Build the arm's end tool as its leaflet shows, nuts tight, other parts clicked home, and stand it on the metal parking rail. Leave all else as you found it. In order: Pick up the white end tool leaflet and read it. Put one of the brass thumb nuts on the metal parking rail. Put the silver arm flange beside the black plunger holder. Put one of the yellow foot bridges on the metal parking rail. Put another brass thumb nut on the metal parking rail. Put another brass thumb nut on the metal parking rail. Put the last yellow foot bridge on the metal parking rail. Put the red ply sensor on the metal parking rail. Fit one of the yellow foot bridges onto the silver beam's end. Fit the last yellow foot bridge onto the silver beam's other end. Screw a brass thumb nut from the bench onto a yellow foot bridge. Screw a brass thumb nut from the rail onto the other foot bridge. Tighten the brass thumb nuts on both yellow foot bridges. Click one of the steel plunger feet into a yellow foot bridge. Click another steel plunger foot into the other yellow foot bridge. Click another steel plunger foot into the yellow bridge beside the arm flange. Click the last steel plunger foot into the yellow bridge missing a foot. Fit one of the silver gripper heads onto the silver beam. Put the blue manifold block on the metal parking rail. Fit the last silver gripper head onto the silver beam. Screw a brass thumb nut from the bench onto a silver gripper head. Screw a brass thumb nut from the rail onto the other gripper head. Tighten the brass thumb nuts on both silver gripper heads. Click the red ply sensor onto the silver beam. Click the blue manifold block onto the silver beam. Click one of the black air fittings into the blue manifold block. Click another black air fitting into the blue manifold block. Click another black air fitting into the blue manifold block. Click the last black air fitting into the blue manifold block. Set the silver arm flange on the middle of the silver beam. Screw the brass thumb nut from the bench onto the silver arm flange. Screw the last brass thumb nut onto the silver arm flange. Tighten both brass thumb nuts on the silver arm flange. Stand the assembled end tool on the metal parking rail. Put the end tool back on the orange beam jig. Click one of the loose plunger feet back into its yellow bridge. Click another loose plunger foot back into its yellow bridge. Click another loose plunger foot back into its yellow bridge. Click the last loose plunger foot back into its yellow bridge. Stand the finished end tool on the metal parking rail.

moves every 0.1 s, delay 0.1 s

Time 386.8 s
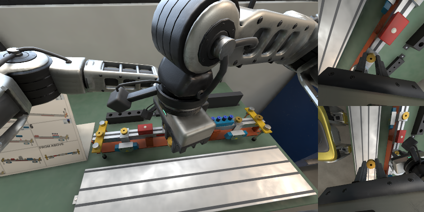C546 R509566288500600501463499593023e574524316 L509603324500600500464500593025e441534305 E493546

L499500500500557500500
L499500501500557500500
L499500501500557500500
L499500501500557500500
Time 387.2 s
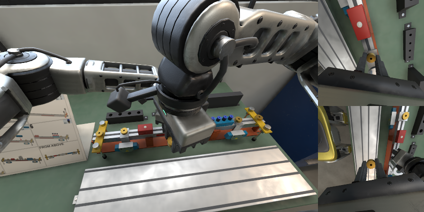C546 R509566288500600501463499593023e574524316 L509603324500600500546500589025e441534305 E493546

L499500501500557500500
L499500501500557500500
L499500501500557500500
L499500501500557500500
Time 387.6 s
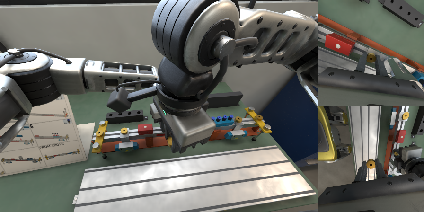C546 R509566288500600501463499593023e574524316 L509603323500600500597500525025e441535305 E493546

L499500501500557500500
L500500501500557500500
L500500501500557500500
L500500501500554500500
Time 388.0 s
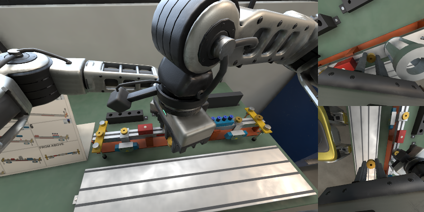C546 R509566288500600501463499593023e574524316 L509603323500600500583500444025e441535305 E493546

L500500501500534500500
L500500501500513500500
Le500496500
hold
